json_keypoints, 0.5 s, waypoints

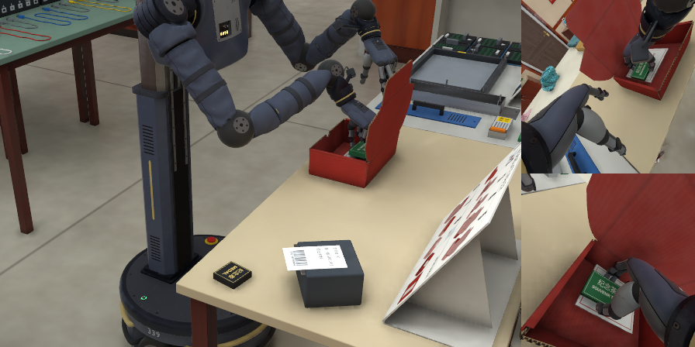R 516 64 841, 1 0 -100, 100 2 1, 50, tips 15 14 125, 24 79 125, 6 79 125, -10 42 56, -22 42 50. L 460 256 942, 0 0 -100, -86 51 0, 96, tips 15 12 123, 24 -106 124, 6 -106 125, -10 -40 66, -21 -39 60. Base. Camera 1098 -1535 1624, -44 77 -46, 87 50 1
{"right": {"points": [514.0, 64.2, 960.6, 481.0, 63.6, 840.1, 550.6, 65.0, 841.1], "thumb": [14.9, 14.2, 124.5], "index": [23.6, 78.7, 125.3], "middle": [5.9, 78.9, 125.4], "ring": [-10.1, 42.4, 55.9], "little": [-21.8, 42.0, 50.4]}, "left": {"points": [460.2, 256.4, 1062.4, 410.3, 286.0, 942.5, 510.1, 226.8, 942.4], "thumb": [14.8, 12.0, 123.1], "index": [24.0, -105.8, 124.3], "middle": [6.2, -106.2, 125.4], "ring": [-9.7, -40.1, 65.9], "little": [-21.3, -39.2, 60.1]}, "base": [0.0, 0.0, 0.000]}

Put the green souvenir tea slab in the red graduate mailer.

{"right": {"points": [513.4, 63.3, 952.4, 480.0, 62.9, 831.8, 550.9, 64.4, 833.1], "thumb": [14.9, 12.1, 124.5], "index": [23.6, 79.9, 125.4], "middle": [5.9, 80.1, 125.7], "ring": [-9.6, 41.2, 57.0], "little": [-21.4, 42.0, 50.4]}, "left": {"points": [460.3, 256.7, 1062.8, 410.1, 285.7, 942.8, 510.3, 227.3, 942.8], "thumb": [14.8, 11.8, 123.3], "index": [24.1, -105.8, 124.4], "middle": [6.3, -105.6, 125.1], "ring": [-9.5, -39.7, 66.1], "little": [-21.3, -38.8, 59.5]}, "base": [0.0, -0.1, 0.001]}
